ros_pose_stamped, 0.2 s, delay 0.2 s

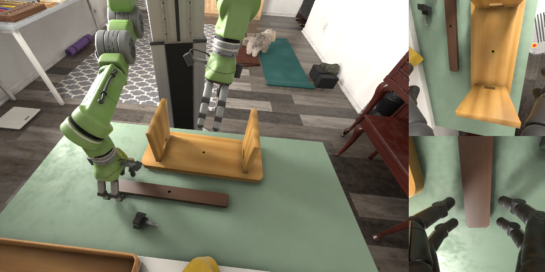R 554 -267 26, 0 0 -100, 94 -34 0, 62, tips 19 -39 147, 18 39 146, -18 39 146, -18 -39 147. L 499 19 237, 15 -18 -97, -92 33 -20, 126, tips 18 93 134, 18 -93 134, -18 -93 134, -18 93 134. Base. Camera 881 -97 572, -65 17 -74, 21 98 4
right_pose: {position: {x: 0.5543, y: -0.2671, z: 0.0261}, orientation: {x: -0.818, y: -0.576, z: 0.000, w: 0.001}}
right_gripper: {position: 0.0620}
right_thumb: {thumb_x: 0.0186, thumb_y: -0.0390, thumb_z: 0.1469}
right_index: {index_x: 0.0184, index_y: 0.0389, index_z: 0.1465}
right_middle: {middle_x: -0.0184, middle_y: 0.0390, middle_z: 0.1463}
right_ring: {ring_x: -0.0184, ring_y: -0.0386, ring_z: 0.1466}
left_pose: {position: {x: 0.4993, y: 0.0190, z: 0.2373}, orientation: {x: -0.566, y: 0.816, z: -0.118, w: 0.011}}
left_gripper: {position: 0.1261}
left_thumb: {thumb_x: 0.0181, thumb_y: 0.0934, thumb_z: 0.1339}
left_index: {index_x: 0.0184, index_y: -0.0928, index_z: 0.1342}
left_middle: {middle_x: -0.0184, middle_y: -0.0933, middle_z: 0.1339}
left_ring: {ring_x: -0.0184, ring_y: 0.0929, ring_z: 0.1341}
base: {forward: 0.0000, left: 0.0000, turn_left: 0.000}

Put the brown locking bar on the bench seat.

right_pose: {position: {x: 0.5540, y: -0.2668, z: 0.0163}, orientation: {x: -0.818, y: -0.576, z: 0.000, w: 0.000}}
right_gripper: {position: 0.0626}
right_thumb: {thumb_x: 0.0186, thumb_y: -0.0392, thumb_z: 0.1469}
right_index: {index_x: 0.0184, index_y: 0.0394, index_z: 0.1466}
right_middle: {middle_x: -0.0184, middle_y: 0.0398, middle_z: 0.1467}
right_ring: {ring_x: -0.0184, ring_y: -0.0390, ring_z: 0.1467}
left_pose: {position: {x: 0.4992, y: 0.0190, z: 0.2373}, orientation: {x: -0.566, y: 0.816, z: -0.118, w: 0.011}}
left_thumb: {thumb_x: 0.0180, thumb_y: 0.0933, thumb_z: 0.1339}
left_middle: {middle_x: -0.0184, middle_y: -0.0940, middle_z: 0.1337}
left_ring: {ring_x: -0.0184, ring_y: 0.0930, ring_z: 0.1340}
base: {forward: 0.0000, left: 0.0002, turn_left: 0.000}
